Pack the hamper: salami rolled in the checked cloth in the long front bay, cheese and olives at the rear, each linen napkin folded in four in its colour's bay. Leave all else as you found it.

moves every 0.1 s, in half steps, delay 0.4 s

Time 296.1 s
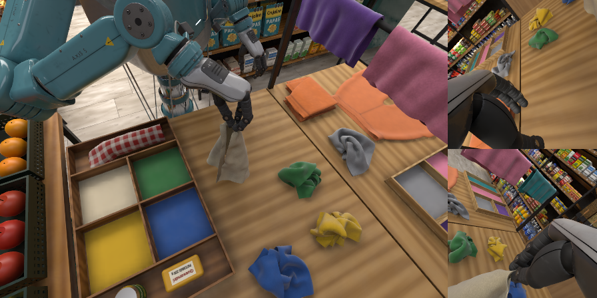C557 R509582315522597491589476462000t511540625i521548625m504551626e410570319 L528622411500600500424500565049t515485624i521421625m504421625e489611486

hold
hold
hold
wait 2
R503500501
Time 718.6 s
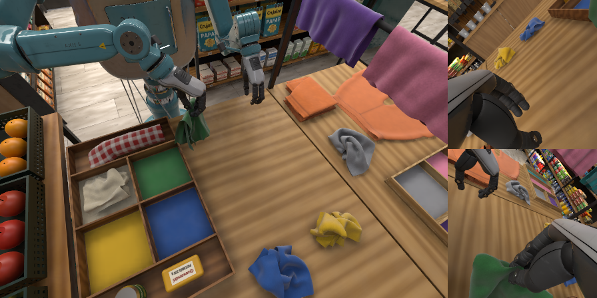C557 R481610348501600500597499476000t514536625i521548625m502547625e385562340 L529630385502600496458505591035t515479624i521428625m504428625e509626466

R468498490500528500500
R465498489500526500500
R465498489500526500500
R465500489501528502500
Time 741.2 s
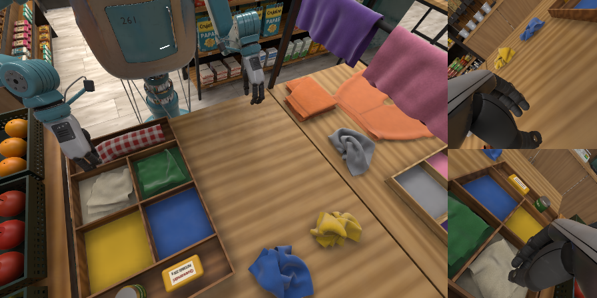C557 R418625315496599509542510410003t515538625i521556625m505556625e338565350 L529630385502600496458505591035t515479624i521428625m504428625e509626466

R520490499496504500500t500488500i500512501m500511501 L500502504499494498500
R533482499492506497500t500484500i500516500m500515500e527494486 L501504506497490499500
R540478499491508496500t500482500i500517500m500515500e532494483 L499506507497488499500
R545478499489510497500i500513500m500513500e540498481 L499506507500486500500
R545478499490510498500i500507500 L499506507500486500500
R545476499489510497500 L499506507499488498500
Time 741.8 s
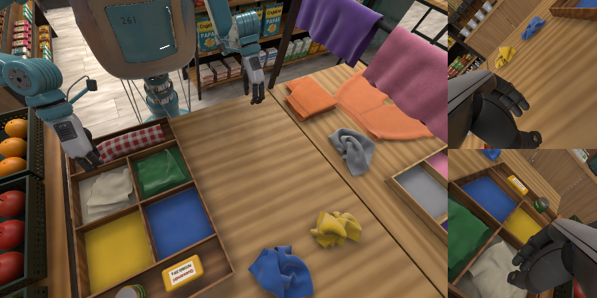C557 R421623315496600507540508409019t515530625i521564626m505564626e341564348 L529630386503600495455505589035t515479624i521428625m504428625e508626467

R545476499489510497500 L499506507499488498500
R545478499491510496500 L499506507499486498500
R545478499492510497500 L499508507497486499500
R545478499490510498500 L499506507497488499500
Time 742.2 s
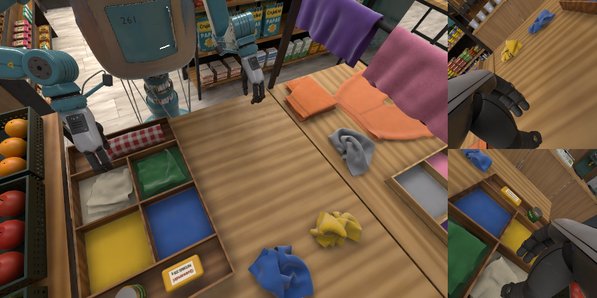C557 R430618315499600500533500406049t515515625i521579626m505579626e350564344 L529632387503600495447506584035t515479624i521428625m504428625e505627468

R545478499489510497500 L502506508500488500500
R544478497489510497500 L502506508500486500500e494502505
R544478497489510497500 L499506507499486498500e498500510
R536482499492506497500 L498504505499490498500
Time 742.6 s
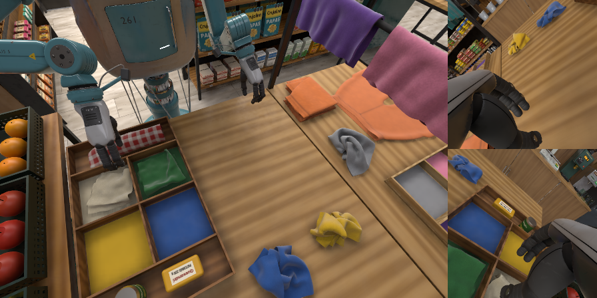C557 R440613314501600493526493404050t515515625i521579626m505580626e361564341 L529633389505600494439508579035t515479624i521428625m504428625e501628470

R525488500495504498500 L499504503498494501500
R513492500 L499502503500496500500
hold
R500500500498500501500
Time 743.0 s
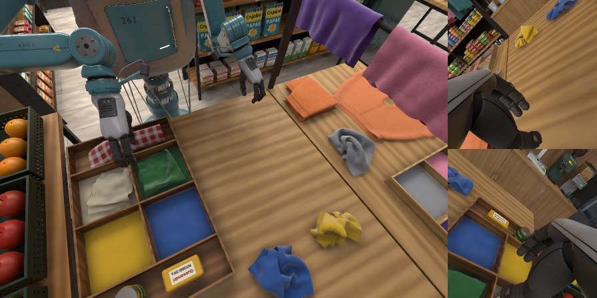C557 R450609314503599485519485403050t515515625i521579626m505580626e371563340 L529634390506600494431509572035t515479624i521428625m504428625e500628471

hold
R500500500500500500500
Re502492499
R500500500 L499500498 B500500501
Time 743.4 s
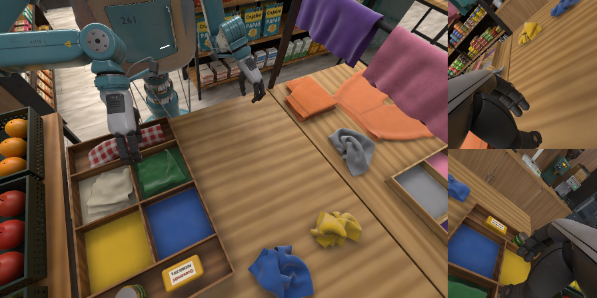C557 R452607313503599483517483403050t515515625i521579626m505580626e373563340 L529635391506600494430509571035t515479624i521428625m504428625e499628471

L498500496 B501500502
L495500496500502500500 B501500504
L493500495 B502501505
L490500494500504500500 B502501506
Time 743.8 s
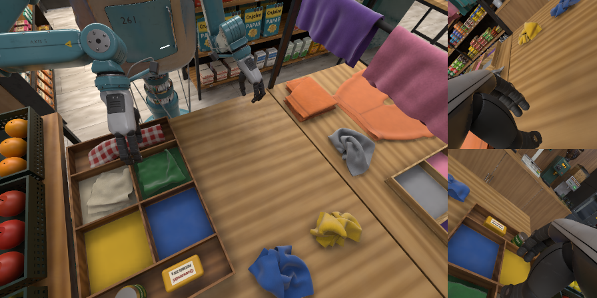C557 R452607313503599483517483403050t515515625i521579626m505580626e373562340 L529635391506600494430509571035t515479624i521428625m504428625e499629471

L488500490 B502501508
L486500490500504500500 B503501510
L486500490500504500500 B504501511
L485500488500506500500 B504501512
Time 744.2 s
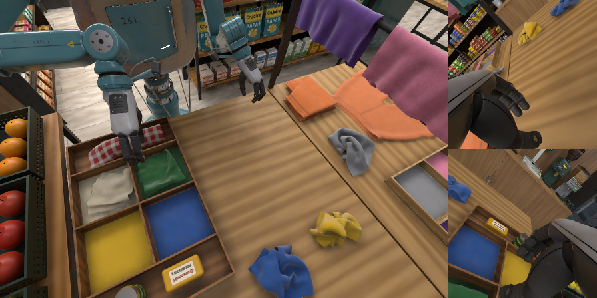C557 R454607313503599483519483403050t515515625i521579626m505580626e375562338 L529635391507600494430509570035t515479624i521428625m504428625e499629471

L481500485500506500500 B504501514
L478500484498506501500 B504501515
L476502485498506501500 B505501516
L476500483500508500500 B505501517
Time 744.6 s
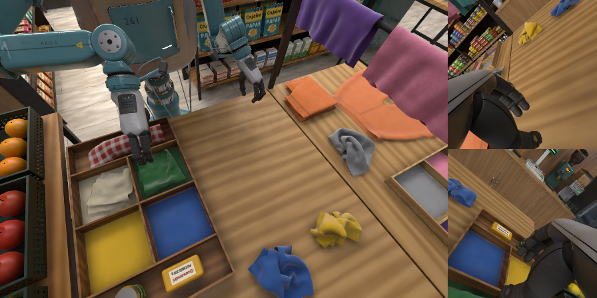C557 R460607313503599483522483404050t515515625i521579626m505580626e380562336 L529635391507600494430509570035t515479624i521428625m504428625e499629471

L475500482500508500500 B506501518
L475500482500508500500 B506502519
L473500478500508500500 B506502520
L471500479500508500500 B506502520
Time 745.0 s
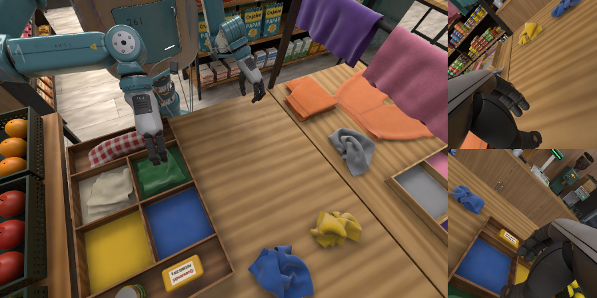C557 R467607314504599483526483405050t515515625i521579626m505580626e386562333 L529635391506600493429509570035t515479624i521428625m504428625e498629471

L469500480500510500500 B507502521
L468500478500510500500 B507502522
L470500477500510500500 B507502523
L467500476500510500500 B507502523
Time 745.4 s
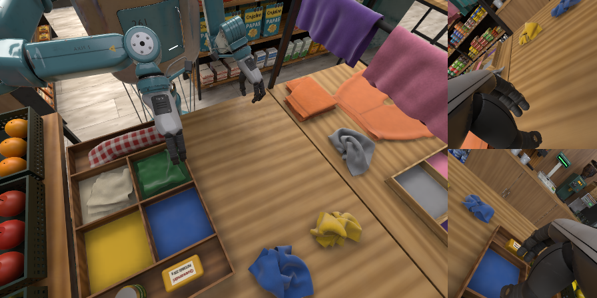C557 R479607315505599484532483407050t515515625i521579626m505580626e398562328 L529635391507600494430509570035t515479624i521428625m504428625e498629470

L467500476500510500500 B507502523
L467500476500510500500 B507502523
L466500477499510503500 B507502524
L465500476499510503500e498500488 B507502524
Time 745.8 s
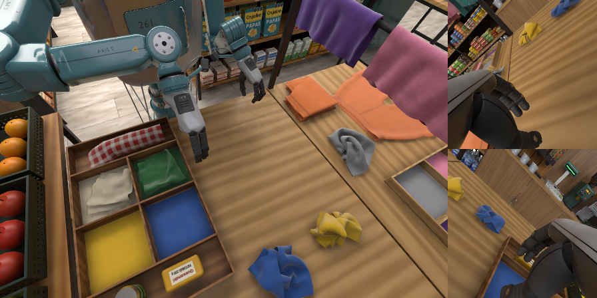C557 R491607317506599484538483409050t515515625i521579626m505580626e409562324 L529635391507600494430509571035t515479624i521428625m504428625e498630470

L467500476500510500500 B507502524
L467500476500510500500 B508502524
L467500476500510500500 B508502523
L467500476500508500500 B507502523
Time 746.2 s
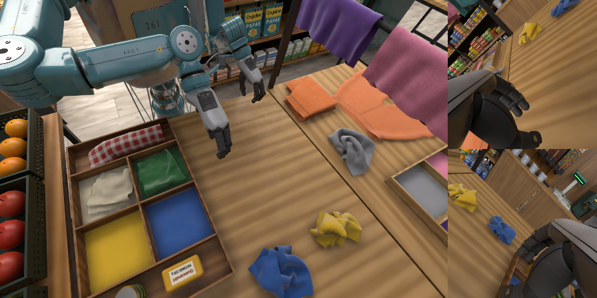C557 R503607320507599485545483412050t515515625i521579626m505580626e421562321 L529635391506600494430509571035t515479624i521428625m504428625e497630470

L468500478500508500500 B507502523
L468500478500510500500 B507502522
L470500477500510500500 B506502521
L471500479500508500500 B506502521
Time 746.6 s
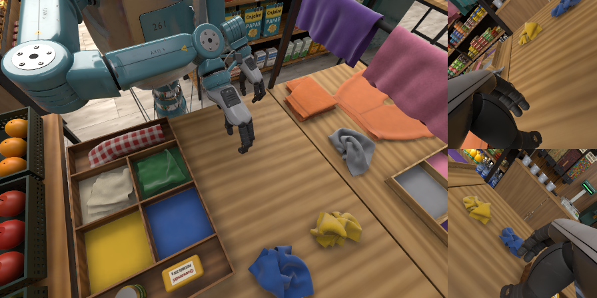C557 R514607323508599485551483415050t515515625i521579626m505580626e431562319 L529635391506600494430509571035t515479624i521428625m504428625e498630470

L472500481500508500500 B506502520
L474500480498508501500 B506501519
L475500482498508501500 B506501518
L476500483500508500500 B505502517
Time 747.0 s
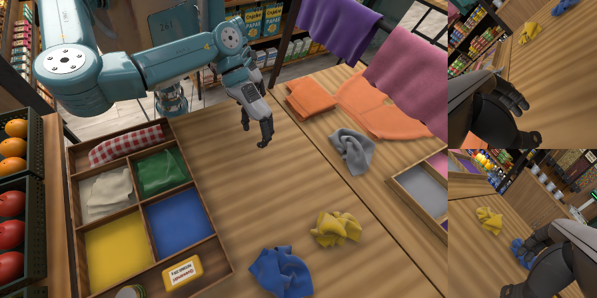C557 R526607328509599486557483420050t515515625i521579626m505580626e445562318 L529635391507600494430509570035t515479624i521428625m504428625e497629470

L478500484500506500500 B505502516
L479500486500506500500 B505501515
L481500485500506500500 B504501514
L482500487500506500500 B504501513
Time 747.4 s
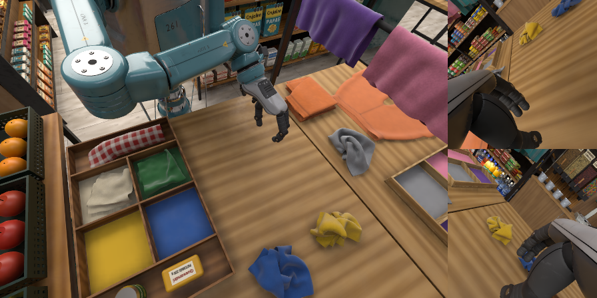C557 R536607332510599486562483423050t515515625i521579626m505580626e455562317 L529635391507600494429509570035t515479624i521428625m504428625e496629470

L484500490500504500500 B504501511
L486500490500504500500 B503501510
L488500490501504502500 B502501509
L490500494 B502500507
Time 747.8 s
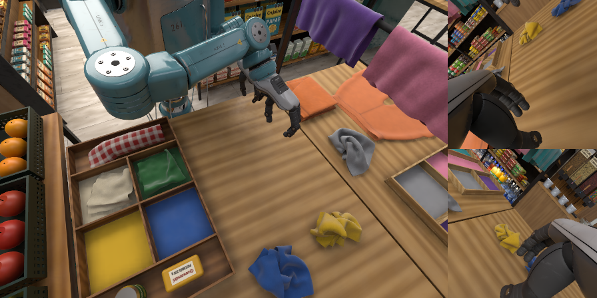C557 R543607336511599487565483426050t515515625i521579626m505580626e462562317 L529635391507600494429509570035t515479624i521428625m504428625e496629470

L493500495500502500500 B502500505
L495500494 B501500504
L496500497500502500500
B500500501
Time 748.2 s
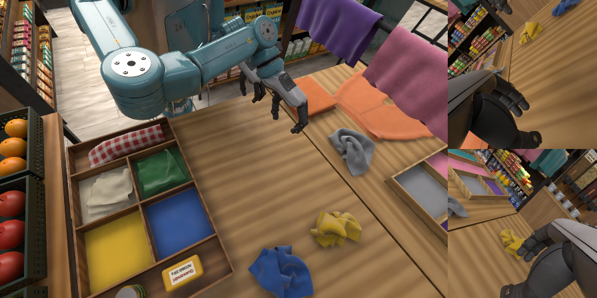C557 R547607339511599487567483428050t515515625i521579626m505580626e467562317 L529635391506600494429509570035t515479624i521428625m504428625e495629470

hold
hold
hold
hold
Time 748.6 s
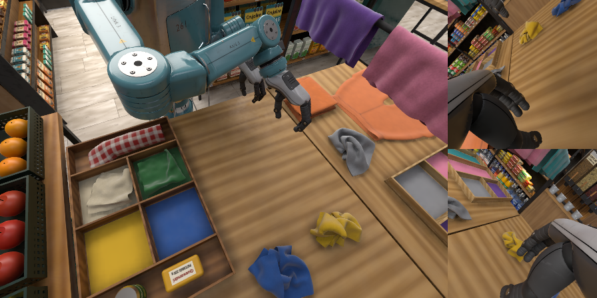C557 R548607339512599487568483429050t515515625i521579626m505580626e468562317 L529635391506600494429509570035t515479624i521428625m504428625e495629470

R500506500 L500498500
R500516500e504514498 Le503512492
R500520500e504522495 L500500500e504520487
R502514499e504518495 Le505518488
hold
R498498501
